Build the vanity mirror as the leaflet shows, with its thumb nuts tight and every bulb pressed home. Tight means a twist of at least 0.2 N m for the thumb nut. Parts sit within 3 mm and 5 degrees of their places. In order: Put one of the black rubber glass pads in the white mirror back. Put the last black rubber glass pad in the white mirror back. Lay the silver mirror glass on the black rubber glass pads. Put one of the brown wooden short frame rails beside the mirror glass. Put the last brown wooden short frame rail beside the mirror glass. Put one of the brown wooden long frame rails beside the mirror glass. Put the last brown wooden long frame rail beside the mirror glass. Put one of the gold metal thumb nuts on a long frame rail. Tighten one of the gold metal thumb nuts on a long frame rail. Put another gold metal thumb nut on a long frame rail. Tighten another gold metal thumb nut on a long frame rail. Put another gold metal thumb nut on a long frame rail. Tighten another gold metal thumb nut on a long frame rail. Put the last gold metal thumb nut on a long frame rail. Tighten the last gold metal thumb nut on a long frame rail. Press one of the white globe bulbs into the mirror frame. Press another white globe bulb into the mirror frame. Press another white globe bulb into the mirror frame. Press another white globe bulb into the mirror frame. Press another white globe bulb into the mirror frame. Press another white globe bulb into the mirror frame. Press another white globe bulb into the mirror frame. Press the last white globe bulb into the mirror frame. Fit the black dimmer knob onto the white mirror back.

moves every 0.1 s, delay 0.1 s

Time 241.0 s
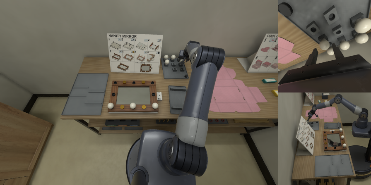C558 R592666432513588546404500527050e564577332

hold
R499499498
hold
hold
R500499499
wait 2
R502508504
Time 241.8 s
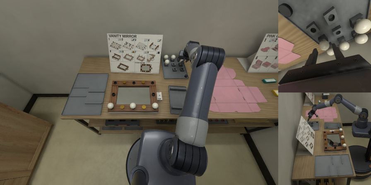C558 R592666432513588546404500527050e564577332

R504517508
R504520509499500500500
R503514507
R501508503
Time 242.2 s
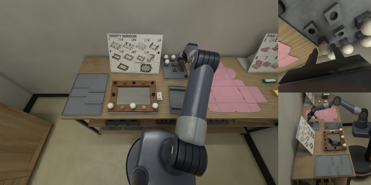C558 R593673435513589545404500527050e565584335

hold
hold
R500498500501500500460
R501499500500500500460
R501499499500500500460
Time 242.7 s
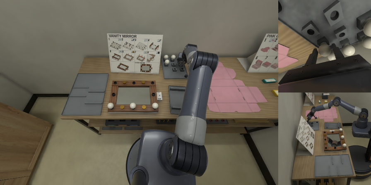C558 R593674436513588545404500527050e565586336

R500499499500500500460
hold
hold
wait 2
R500489499
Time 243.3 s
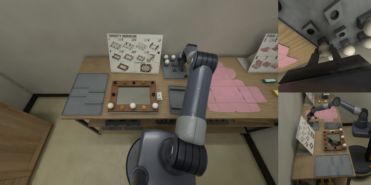C558 R593674436513588545404500527038e565586336

R499478499
R497467497
R491463493
R472470482500498500500
